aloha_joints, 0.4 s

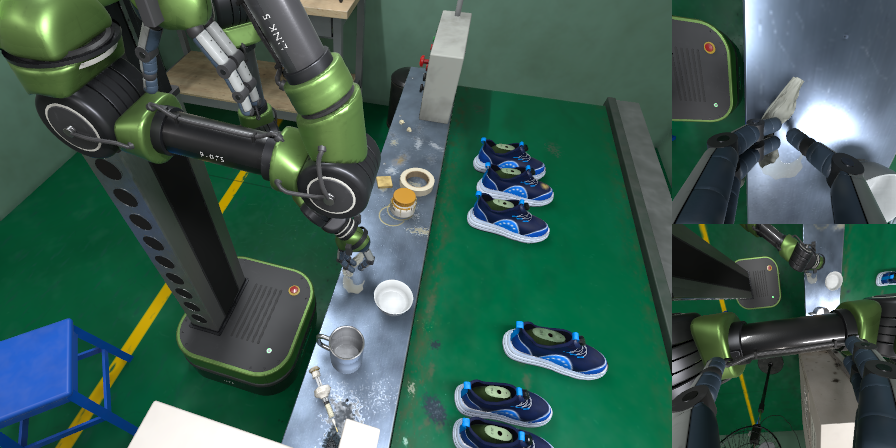R joints -1 77 130 -1 113 0, 262 -217 1399, 0 0 -100, 100 0 0, 126, tips 0 -75 146, 12 74 147, -12 74 147. L joints -41 -5 103 -33 -64 -133, 443 -12 769, 12 0 -99, 99 0 12, 5, tips 0 11 145, 12 -11 147, -12 -11 147. Torso joints 606. Camera 573 -612 1680, -19 61 -77, 96 29 -1
[-0.723, -0.081, 1.795, -0.571, -1.110, -2.325, 0.04, 0.000, 0.011, 0.145, 0.012, -0.011, 0.147, -0.012, -0.011, 0.147, -0.016, 1.347, 2.273, -0.012, 1.965, 0.008, 1.00, 0.000, -0.075, 0.146, 0.012, 0.074, 0.147, -0.012, 0.074, 0.147, 0.606]

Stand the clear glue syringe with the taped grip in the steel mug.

[-0.675, -0.100, 1.814, -0.546, -1.084, -2.370, 0.05, 0.000, 0.011, 0.146, 0.012, -0.013, 0.148, -0.012, -0.010, 0.147, -0.016, 1.348, 2.273, -0.012, 1.965, 0.008, 1.00, 0.000, -0.075, 0.146, 0.012, 0.074, 0.147, -0.012, 0.074, 0.147, 0.606]
